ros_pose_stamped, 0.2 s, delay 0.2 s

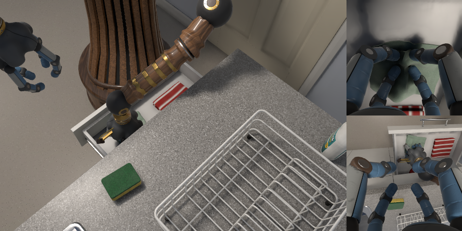R 703 -76 470, -6 22 -97, 2 97 22, 50, tips 0 -35 179, 35 0 179, 0 35 179, -35 0 179. L 690 112 24, 0 0 -100, -1 -100 0, 32, tips 0 27 177, 26 0 176, 0 -25 176, -25 0 177. Camera 1208 284 1155, -49 0 -87, -2 100 1
right_pose: {position: {x: 0.7030, y: -0.0762, z: 0.4700}, orientation: {x: -0.004, y: -0.993, z: -0.112, w: 0.032}}
right_gripper: {position: 0.0502}
right_thumb: {thumb_x: 0.0000, thumb_y: -0.0350, thumb_z: 0.1788}
right_index: {index_x: 0.0349, index_y: 0.0001, index_z: 0.1791}
right_middle: {middle_x: 0.0001, middle_y: 0.0349, middle_z: 0.1786}
right_ring: {ring_x: -0.0347, ring_y: 0.0001, ring_z: 0.1792}
left_pose: {position: {x: 0.6896, y: 0.1121, z: 0.0235}, orientation: {x: -1.000, y: 0.005, z: 0.002, w: 0.000}}
left_gripper: {position: 0.0319}
left_thumb: {thumb_x: 0.0000, thumb_y: 0.0269, thumb_z: 0.1770}
left_index: {index_x: 0.0256, index_y: 0.0000, index_z: 0.1765}
left_middle: {middle_x: 0.0002, middle_y: -0.0246, middle_z: 0.1763}
left_ring: {ring_x: -0.0252, ring_y: 0.0002, ring_z: 0.1769}

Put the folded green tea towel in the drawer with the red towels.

right_pose: {position: {x: 0.7026, y: -0.0762, z: 0.4701}, orientation: {x: -0.004, y: -0.993, z: -0.112, w: 0.032}}
right_index: {index_x: 0.0343, index_y: 0.0001, index_z: 0.1791}
right_middle: {middle_x: 0.0001, middle_y: 0.0352, middle_z: 0.1787}
right_ring: {ring_x: -0.0349, ring_y: 0.0001, ring_z: 0.1792}
left_pose: {position: {x: 0.6894, y: 0.1123, z: 0.0236}, orientation: {x: -1.000, y: 0.005, z: 0.002, w: 0.000}}
left_gripper: {position: 0.0696}
left_thumb: {thumb_x: 0.0000, thumb_y: 0.0462, thumb_z: 0.1789}
left_index: {index_x: 0.0424, index_y: 0.0000, index_z: 0.1785}
left_middle: {middle_x: 0.0002, middle_y: -0.0430, middle_z: 0.1785}
left_ring: {ring_x: -0.0422, ring_y: 0.0002, ring_z: 0.1789}
